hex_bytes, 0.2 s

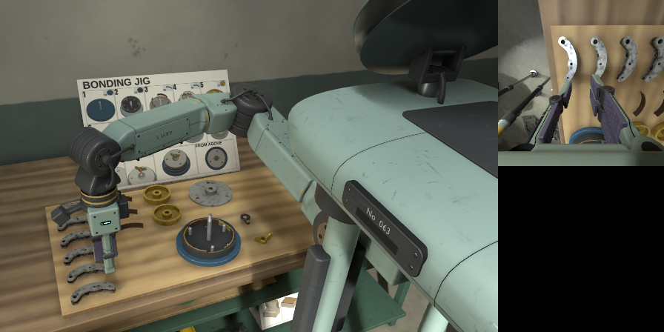R -229 648 674, 1 100 0, -42 0 91, 32. Base. Camera 726, 4 52 85, 100 -8 0

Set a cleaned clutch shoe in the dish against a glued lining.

90977B84B8008097FABC3800800800
